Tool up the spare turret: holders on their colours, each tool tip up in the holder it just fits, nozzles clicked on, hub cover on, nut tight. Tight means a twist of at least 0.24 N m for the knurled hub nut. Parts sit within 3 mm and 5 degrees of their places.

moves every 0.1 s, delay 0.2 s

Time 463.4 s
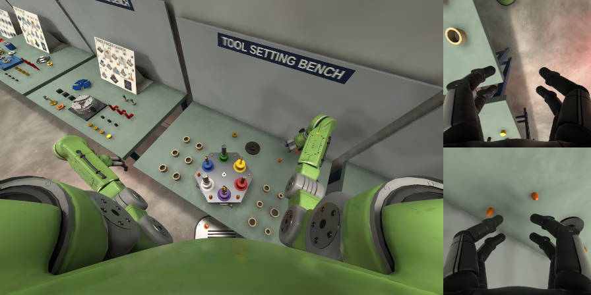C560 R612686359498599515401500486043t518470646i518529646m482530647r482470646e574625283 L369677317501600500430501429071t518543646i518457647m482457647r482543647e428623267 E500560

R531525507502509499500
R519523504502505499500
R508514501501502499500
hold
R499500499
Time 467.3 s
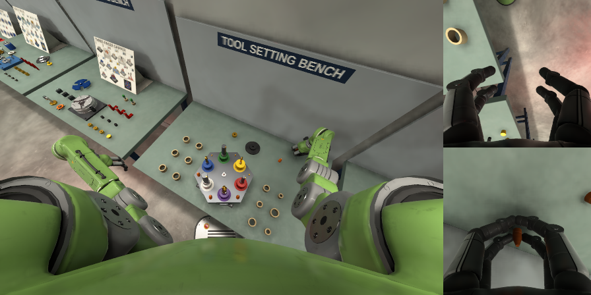C560 R624708362500599517400501494000t518493643i518503641m482514646r482486645e583623290 L368677317500600500430500429071t518543646i518457647m482457647r482543647e428623266 E500560

R474493496500481500500
R474493496500481500500
R474493497500481501500t500514492
R474493498500480501500
R475493498500480501500
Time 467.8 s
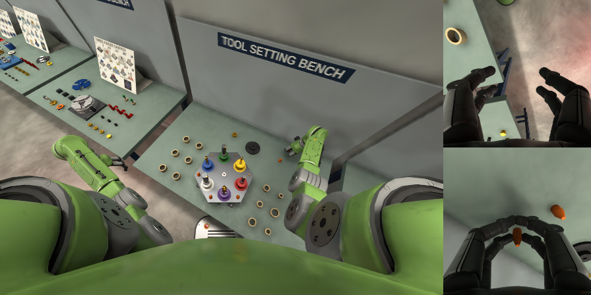C560 R610704361495599516408502460000t518493643i518503641m482514645r482486645e576627285 L369677317500600500430501429071t518543646i518457647m482457647r482543647e428623266 E500560

R475492499500481500500
R475492499500481500500
R475492498500480501500
R475493497500481501500
R475494497500481500500
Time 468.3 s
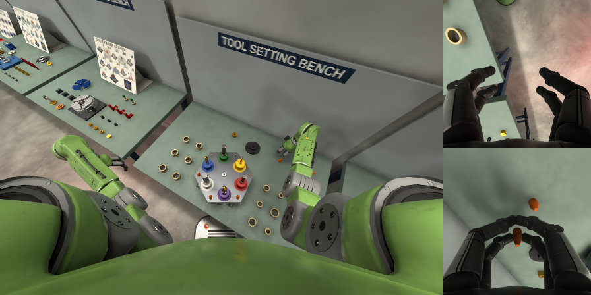C560 R594700360488598513432502426000t518493643i518503641m482514645r482486645e569628283 L369677317501600500430501429071t518543646i518456647m482457647r482543647e428623267 E500560

R475494497500481500500
R474493497499481501500
R474492498500481501500
R474493498500480501500
R475493498500480500500
